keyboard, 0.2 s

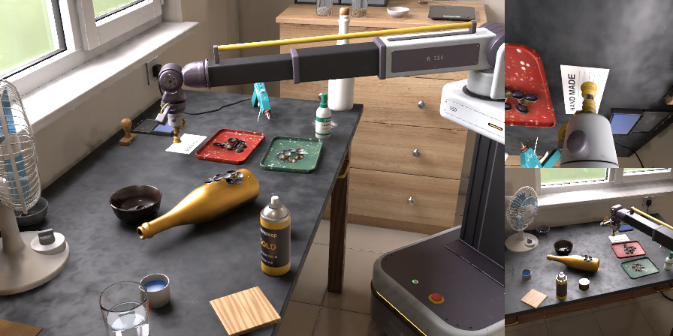R -236 690 1529, 0 100 0, -100 0 2, 40. Camera 716, -1 46 89, 100 3 0

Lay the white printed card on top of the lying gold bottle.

> d15 f12 w26
